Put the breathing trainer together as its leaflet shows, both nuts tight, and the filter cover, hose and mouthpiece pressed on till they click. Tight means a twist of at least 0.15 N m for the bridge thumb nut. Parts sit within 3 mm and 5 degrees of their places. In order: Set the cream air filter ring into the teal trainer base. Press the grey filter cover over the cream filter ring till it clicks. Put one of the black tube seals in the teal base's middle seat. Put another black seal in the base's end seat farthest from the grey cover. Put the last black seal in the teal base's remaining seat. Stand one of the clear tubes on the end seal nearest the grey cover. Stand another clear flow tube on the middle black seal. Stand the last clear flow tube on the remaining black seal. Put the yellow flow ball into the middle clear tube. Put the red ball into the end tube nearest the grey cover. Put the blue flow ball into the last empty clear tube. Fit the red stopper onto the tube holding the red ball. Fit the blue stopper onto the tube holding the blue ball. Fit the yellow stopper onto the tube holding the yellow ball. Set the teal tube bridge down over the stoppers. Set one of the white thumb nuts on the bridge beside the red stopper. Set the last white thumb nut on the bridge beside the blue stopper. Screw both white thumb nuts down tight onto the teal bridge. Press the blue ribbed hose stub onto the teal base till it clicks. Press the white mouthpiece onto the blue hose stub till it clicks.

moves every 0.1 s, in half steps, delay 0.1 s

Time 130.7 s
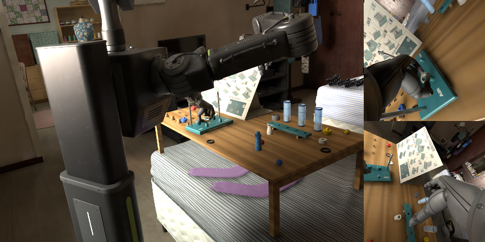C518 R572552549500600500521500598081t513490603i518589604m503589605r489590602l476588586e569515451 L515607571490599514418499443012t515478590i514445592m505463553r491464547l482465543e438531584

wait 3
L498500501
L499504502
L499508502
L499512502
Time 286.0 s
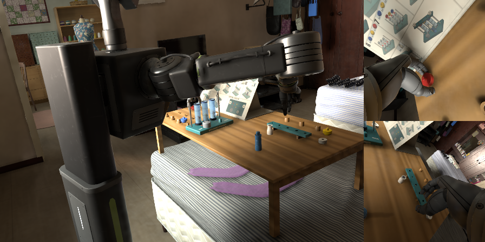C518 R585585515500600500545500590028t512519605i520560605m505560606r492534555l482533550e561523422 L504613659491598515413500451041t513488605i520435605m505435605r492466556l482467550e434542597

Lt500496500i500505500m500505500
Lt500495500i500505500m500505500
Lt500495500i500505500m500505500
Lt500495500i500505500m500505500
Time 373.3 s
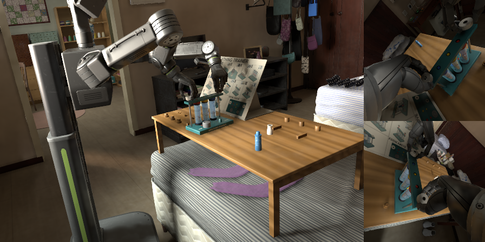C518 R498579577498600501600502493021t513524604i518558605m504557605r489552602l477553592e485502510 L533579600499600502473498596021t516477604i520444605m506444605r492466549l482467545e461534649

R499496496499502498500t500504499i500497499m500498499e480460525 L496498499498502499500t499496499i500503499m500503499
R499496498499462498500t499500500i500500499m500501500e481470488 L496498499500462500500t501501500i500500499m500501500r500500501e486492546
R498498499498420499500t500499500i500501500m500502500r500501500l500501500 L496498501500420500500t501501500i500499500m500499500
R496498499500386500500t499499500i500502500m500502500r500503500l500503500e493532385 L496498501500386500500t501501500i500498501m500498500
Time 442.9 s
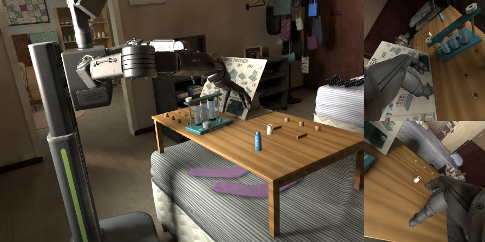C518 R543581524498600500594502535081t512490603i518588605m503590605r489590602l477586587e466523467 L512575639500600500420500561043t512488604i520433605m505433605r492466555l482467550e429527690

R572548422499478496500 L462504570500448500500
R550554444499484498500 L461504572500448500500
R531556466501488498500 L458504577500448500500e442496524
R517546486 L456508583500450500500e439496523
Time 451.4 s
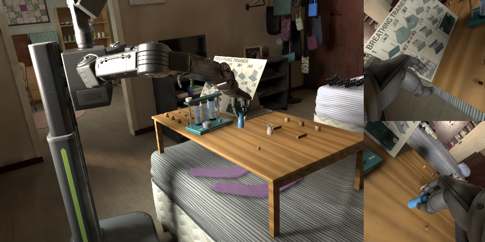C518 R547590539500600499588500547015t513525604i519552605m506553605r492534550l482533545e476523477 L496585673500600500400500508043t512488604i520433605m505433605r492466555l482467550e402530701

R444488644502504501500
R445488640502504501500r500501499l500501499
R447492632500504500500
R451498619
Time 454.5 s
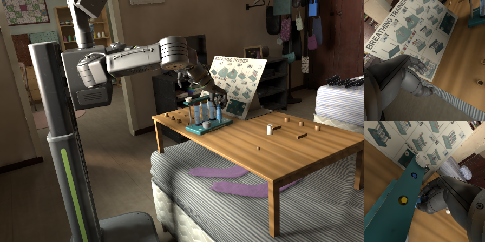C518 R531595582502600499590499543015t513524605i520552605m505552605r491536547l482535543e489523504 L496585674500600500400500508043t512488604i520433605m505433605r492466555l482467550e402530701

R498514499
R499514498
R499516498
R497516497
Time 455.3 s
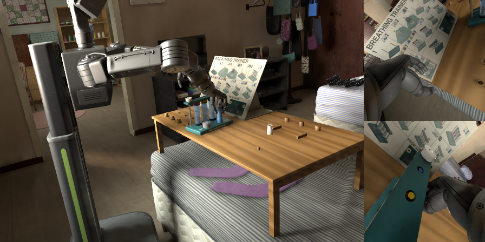C518 R531599582502600499590499543015t513525604i520552605m505553605r491536547l482535543e490525505 L495585674500600500400500508043t512488604i520433605m505433605r492466555l482467550e402530701

R497512497t500520493i498492497m500487494
hold
hold
R499500498
hold
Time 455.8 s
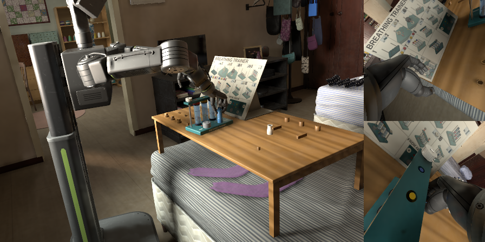C518 R531600582502600499590498543014t513525604i519552605m505552605r491536547l482535543e490526505 L495585674500600500400500508043t512488604i520433605m505433605r492466555l482467550e402530701

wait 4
R499498498
hold
hold
hold
Rt500515495i499494498m500490496
R499500498t500505499i500498500m500497499
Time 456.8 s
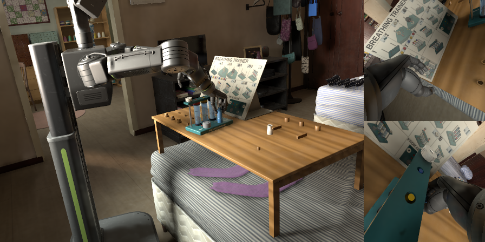C518 R531599582502600499590499543016t513524605i520552605m505553605r491536547l482535543e490526505 L496585674500600500400500508043t512488604i520433605m505433605r492466555l482467550e402530701

Rt500499500i500501500m500501500
Rt500499500i500501500
Rt500498500i500502500m500502500
Rt500498500i500502500m500502500
Rt500495500i500506500m500506500r500499501l500500501
Rt499494500i500507500m500507500l500500502
Ri500506500r500499505l501498504
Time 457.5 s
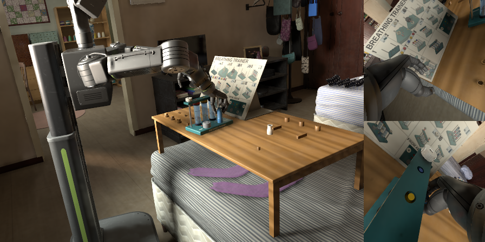C518 R531599582502600499590499543023t513521605i520556605m505557605r491536547l482535543e490526505 L496585674500600500400500508043t512488604i520433605m505433605r492466555l482467550e402530701

Rr500499504l500499503
Rl501498503
Rr500500502l501499502
R499496498l501499502
R497488497r500500502
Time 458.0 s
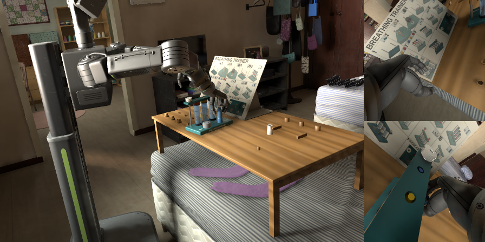C518 R531599582502600499590499543033t513516605i520562605m505562605r491534553l482533548e490526505 L496585674500600500400500508043t512488604i520433605m505433605r492466555l482467550e402530701

R497476495l500500501
R500458494r500500502
R510446486500502500500t500498500i500503500m500503500l500500501
R533456468500506500500t500497500
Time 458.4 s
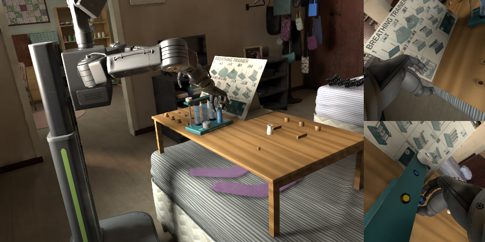C518 R531596582502600499590499543034t512516605i520562605m505562605r491534555l482532550e489524504 L496585674500600500400500508043t512488604i520433605m505433605r492466555l482467550e402530701

R559474449500510500500i500503500
R587498428502514501500e494502479
R603512414502518501500
R612520407502522501500
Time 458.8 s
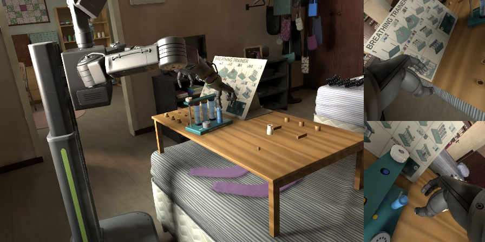C518 R540592574501600499592499539039t512513605i520565605m505565605r491534555l482532550e488522501 L495585674500600500400500508043t512488604i520433605m505433605r492466555l482467550e402530701

R615524403502524501500
R616526401500524500500
R616528401500522500500
R610528408500520500500e510538528
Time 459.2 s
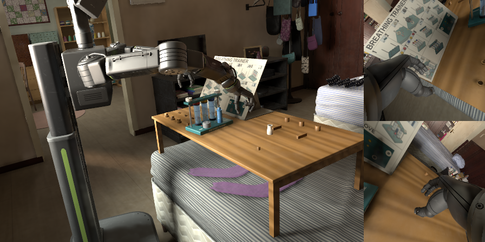C518 R558596560500600500596500527040t512513605i520566605m505565605r491534555l482532550e488526499 L496585674500600500400500508043t512488604i520433605m505433605r492466555l482467550e402530701

R598528417501518498500
R579528432501514498500
R562528446501510498500
R540528464
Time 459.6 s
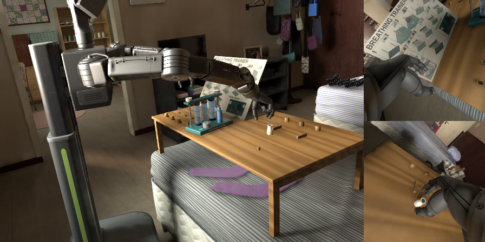C518 R572600548499600500598501519040t512513605i520566605m505565605r491534555l482532550e490532503 L496585674500600500400500508043t512488604i520433605m505433605r492466555l482467550e402530701

R523524478
hold
hold
R499502498
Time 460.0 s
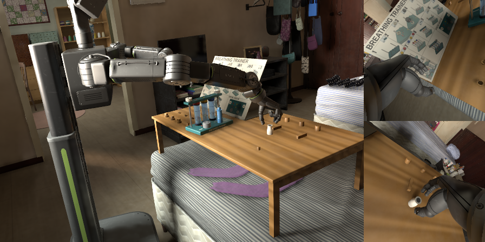C518 R577604544499600500599501517040t512513605i520566605m505565605r491534555l482532550e490537507 L496585673500600500400500508043t512488604i520433605m505433605r492466555l482467550e402530701

hold
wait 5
R496498501
hold
hold
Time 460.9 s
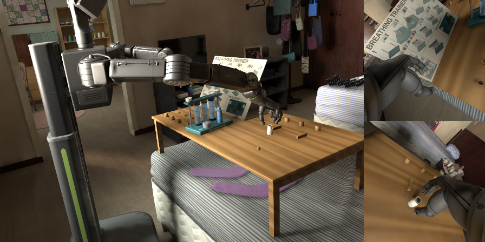C518 R578604544500600500599500517040t512513605i520566605m505565605r491534555l482532550e491537507 L496585674500600500400500508043t512488604i520433605m505433605r492466555l482467550e402530701

hold
R498506499
R498516501
R495532503
R495542503
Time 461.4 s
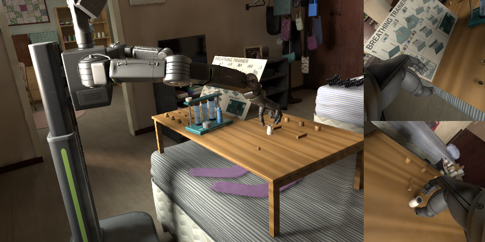C518 R577605544500600500599500517040t512513605i520566605m505565605r491534555l482532550e491538507 L496585674500600500400500508043t512488604i520433605m505433605r492466555l482467550e402530701

R496544501
R498538501
R496528499
R496518499
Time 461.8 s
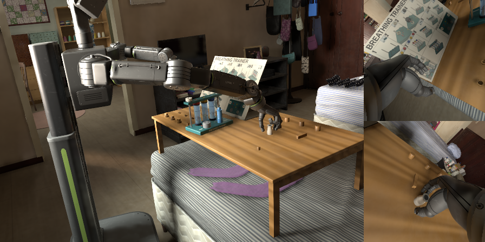C518 R577611544500600500599500517040t512513605i520566605m505565605r491534555l482532550e491542509 L496585674500600500400500508043t512488604i520433605m505433605r492466555l482467550e402530701

R496510499
hold
hold
Rt500504500i500497500m500497500
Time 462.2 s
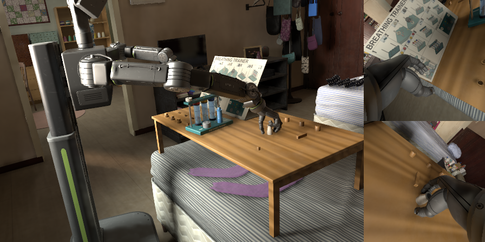C518 R577614544500600500599500517040t512513605i520566605m505565605r491534555l482532550e491543510 L496585674500600500400500508043t512488604i520433605m505433605r492466555l482467550e402530701

Rt500506500i500495500m500495500
Rm500495500
Rt500505500i500496500m500495500
Rt500505500i500496500m500495500
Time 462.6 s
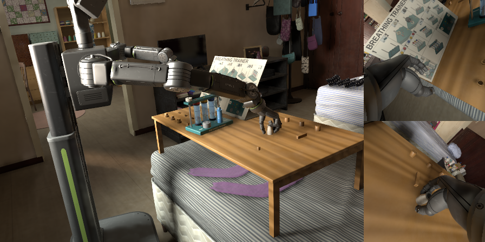C518 R577614544500600500599500517029t512519605i520561605m505560605r491534555l482532550e491543510 L496585674500600500400500508043t512488604i520433605m505433605r492466555l482467550e402530701

Ri500496500m500495500
Rt500505500i500496500m500495500
Rt500505500i500496500m500495500
Rt500500499i500496500m500499500
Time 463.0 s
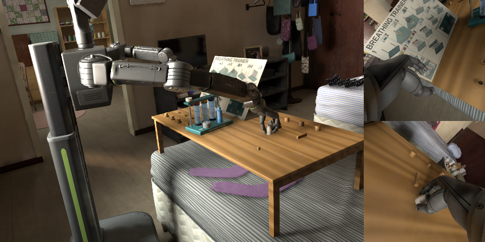C518 R577614544500600500599500517020t513523605i520556605m505555606r491534555l482532550e491543510 L496585674500600500400500508043t512488604i520433605m505433605r492466555l482467550e402530701

R496490499t500499499i500495500m500500499
R496482499t500508498i500499499m500496498
R488464505t501517496i499497499m500493498r500500498l501501498e503472490
R478450512t502519495i499495498m500492497e501456482
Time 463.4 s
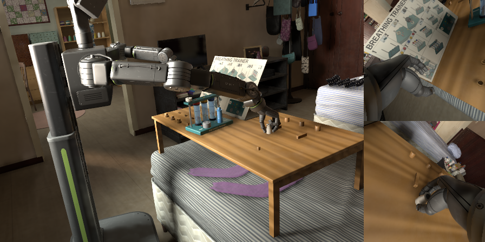C518 R577613545500600500599500517018t512523604i520554605m505554605r491534555l482532550e491543509 L496585674500600500400500508043t512488604i520433605m505433605r492466555l482467550e402530701

R455438530500498500500t502516496i499493498r500500498l501500498
R433434549500496500500t502515495i499492497m499490496r500500498l500500498
R412436563500494500500t502518494i498491497m499489496r500500498l500500498
R400438574500492500500t502520493i498491497r500500498l500500498
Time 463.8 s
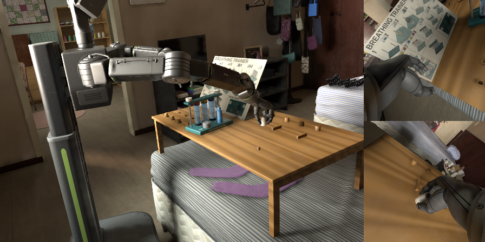C518 R571604550500600500598500518016t513525604i520554605m505554605r491534552l482533547e490535505 L496585674500600500400500508043t512488604i520433605m505433605r492466555l482467550e402530701

R392442580500492500500t502521492i498490497m500489495r500500498l500500498
R390442581499490502500r500500498e493452489
R387444583499490502500r500501498l500501498e494454498
R387444583499490502500e496454507
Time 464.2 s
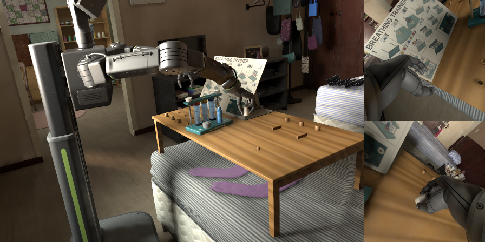C518 R555595562501600500598499522016t513526604i520554605m505554605r492534550l482533545e488526500 L496585674500600500400500508043t512488604i520433605m505433605r492466555l482467550e402530701

R393450578501492502500e498460514
R400454574501492502500t501520493r500501498l500501499
R411466565
R424478556
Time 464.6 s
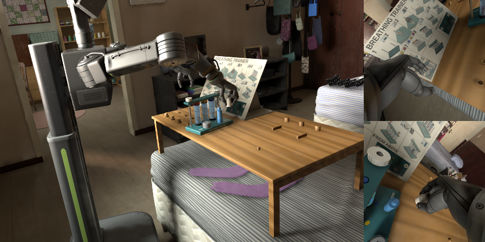C518 R541588573500600500597500526016t513526604i520554605m505554605r492535548l482534544e488519501 L496585674500600500400500508043t512488604i520433605m505433605r492466555l482467550e402530701

R444496541
R460510528500498500500
R479516514
R488518507
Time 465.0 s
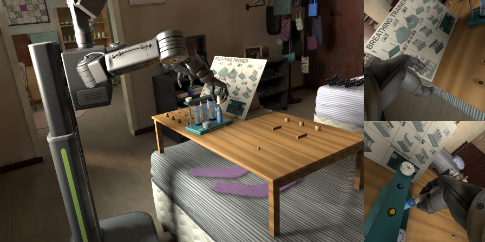C518 R531587581500600500596500528016t513525604i520554605m505554605r492536547l482535543e488518504 L496585674500600500400500508043t512488604i520433605m505433605r492466555l482467550e402530701

hold
hold
hold
hold
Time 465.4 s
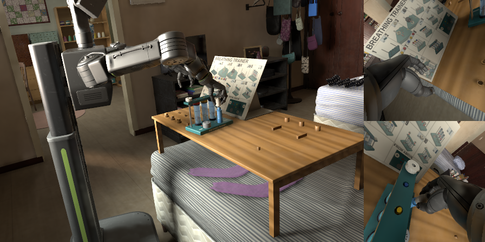C518 R530589582500600500596500528016t513525604i520554605m505554605r492536547l482535543e489519505 L496585674500600500400500508043t512488604i520433605m505433605r492466555l482467550e402530701

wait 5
R501500496
hold
hold
R499498498
Rt500520493m500488495
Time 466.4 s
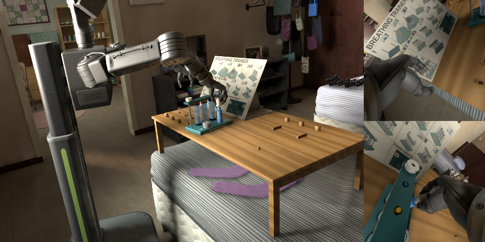C518 R531589581500600500596500528016t513525604i520554605m505554605r492536547l482535543e489519505 L496585674500600500400500508043t512488604i520433605m505433605r492466555l482467550e402530701

hold
hold
hold
R498502499
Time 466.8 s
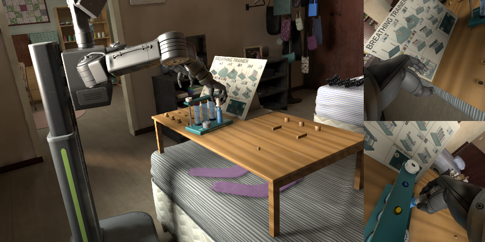C518 R531589581500600500596500528016t512525605i520554605m506554605r492536547l482535543e489519505 L496585674500600500400500508043t512488604i520433605m505433605r492466555l482467550e402530701

R498504499
R498506501
R498506501
R498510501
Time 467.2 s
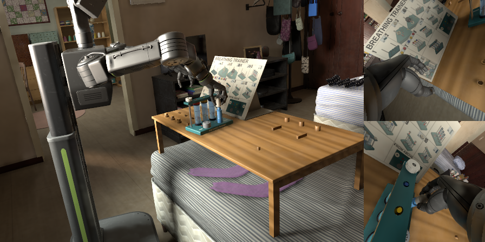C518 R530590582500600500596500528016t512525605i520554605m506554605r492536547l482535543e489519505 L496585674500600500400500508043t512488604i520433605m505433605r492466555l482467550e402530701

R498512499
R498514499
R499514498t502521492i499491497m499488494
R499514498
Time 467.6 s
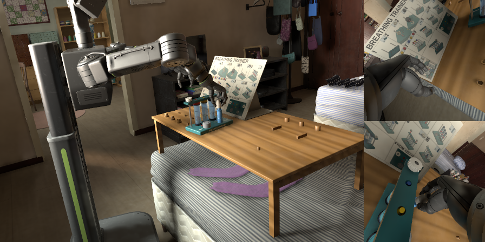C518 R530591582500600500596500528016t512525605i520554605m506554605r492536547l482535543e489520506 L496585674500600500400500508043t512488604i520433605m505433605r492466555l482467550e402530701

R499518498e502504507
R499522498
R501500498500500500500t503522492i499493498
R499498498
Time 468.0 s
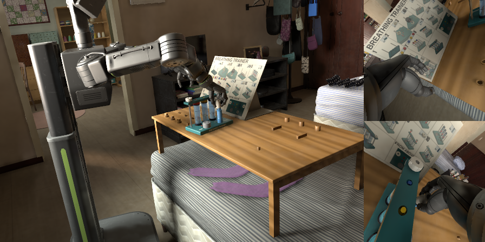C518 R530592582501600500596499528016t512524604i520552604m505553604r492536547l482535543e489520506 L495585674500600500400500508043t512488604i520433605m505433605r492466555l482467550e402530701

hold
hold
hold
hold
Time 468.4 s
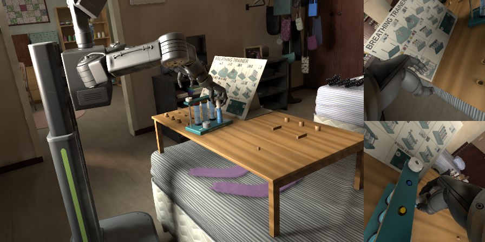C518 R530592582501600500596499528016t512524604i521553604m506553605r492536547l482535543e489520506 L496585674500600500400500508043t512488604i520433605m505433605r492466555l482467550e402530701

R497494497499500502500
R497488497t504521493i498493498
R499482498
R499482498
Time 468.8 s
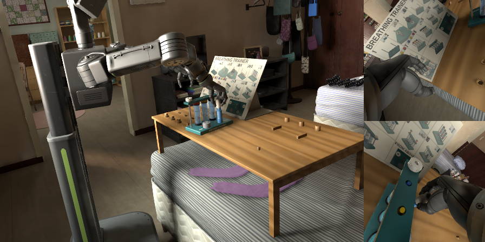C518 R530591582500600500596500528016t512525604i521554605m506554605r492536547l482535543e489520506 L496585674500600500400500508043t512488604i520433605m505433605r492466555l482467550e402530701

R499486498
hold
hold
hold
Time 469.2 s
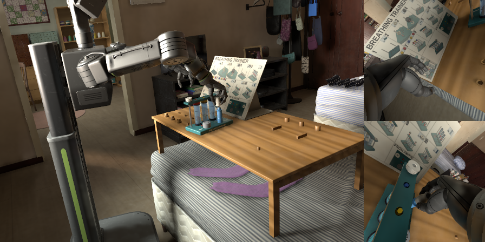C518 R530589582500600500596500528016t513525604i520554605m506554605r492536547l482535543e489519506 L496585674500600500400500508043t512488604i520433605m505433605r492466555l482467550e402530701

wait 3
R499500498
R499502498495500503500
R501504496493500504500
R501506496490500505500
R501508496
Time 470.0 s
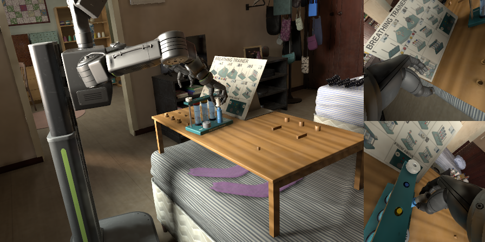C518 R531589582499600498596502528016t513525604i520554605m506554605r492536547l482535543e489519507 L496585674500600500400500508043t512488604i520433605m505433605r492466555l482467550e402530701

R501510496
R499512496
R499512498
R499512498
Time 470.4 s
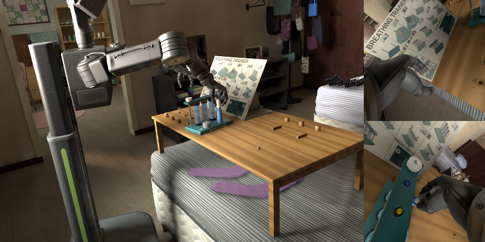C518 R531591581497600495596504528016t513525604i520554605m506554605r492536547l482535543e489519508 L496585674500600500400500508043t512488604i520433605m505433605r492466555l482467550e402530701

R499512498
R499516498
R499518498
R498522499
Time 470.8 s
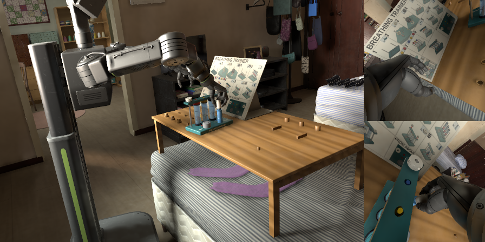C518 R531592581498600495596504528016t513525604i520554605m506553604r492536547l482535543e490520508 L495585674500600500400500508043t512488604i520433605m505433605r492466555l482467550e402530701

R496522499
R495518496t500519493i498489497
R495518496
R497520497
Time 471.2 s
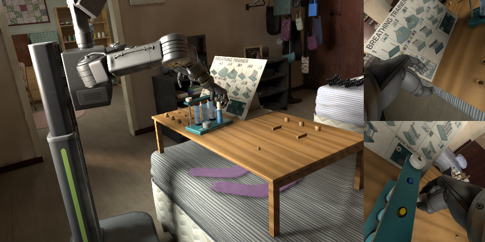C518 R531594581498600495596503528016t514526604i520555605m506554605r492536547l482535543e490521508 L495585674500600500400500508043t512488604i520433605m505433605r492466555l482467550e402530701

hold
R499498498500500500500
R497498497
hold
hold
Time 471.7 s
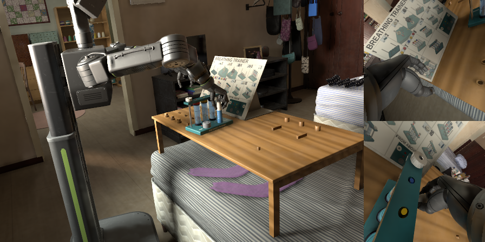C518 R531595582498600495596503528016t514526604i520555605m505554605r492536547l482535543e490522509 L496585674500600500400500508043t512488604i520433605m505433605r492466555l482467550e402530701

hold
hold
R497500495499500502500t499515496i498492498m499490496
Rt500506498i499497499m500496498
Rt500499500i500501500m500501500
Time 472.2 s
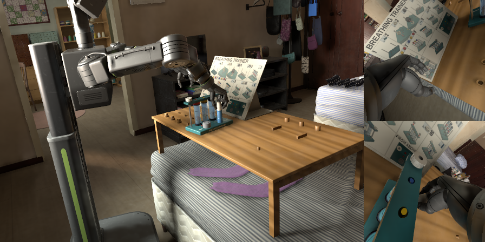C518 R531594582498600495596504528016t514526604i520555605m505554605r492536547l482535543e490521508 L496585674500600500400500508043t512488604i520433605m505433605r492466555l482467550e402530701

Rt500499500
Rt500498500i500501500m500501500
Rt500498500i500502500m500502500
Rt500494500i500504500m500505500r500500501l500500501
Rt499493500i499507500m500507500
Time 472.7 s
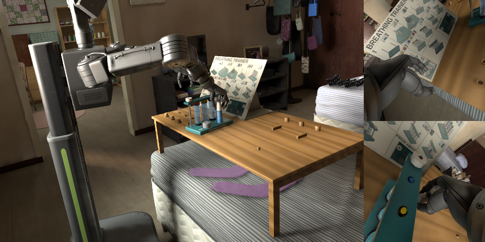C518 R531595581497600495596504528021t514523604i521558605m505557605r492536547l482535543e490521508 L496585674500600500400500508043t512488604i520433605m505433605r492466555l482467550e402530701

Rt499494500i499505500m500505500r500499505l501498504
Ri500501500r500499503l500499503
Ri500499500
R498492499r500500502l500500501
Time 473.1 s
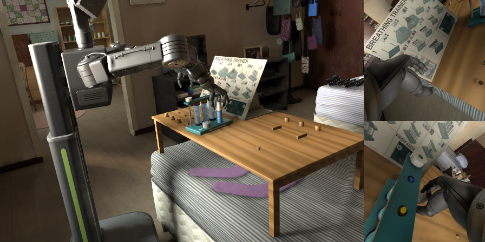C518 R531595581497600495596504528034t513516604i520564605m505563605r492535551l482533546e490521508 L496585674500600500400500508043t512488604i520433605m505433605r492466555l482467550e402530701

R496480499l501500501
R496460499l501500501
R499440496t500498500i500502500m500502500r500500502l500500501
R506426479t500492500i500508500m500508500l500500501
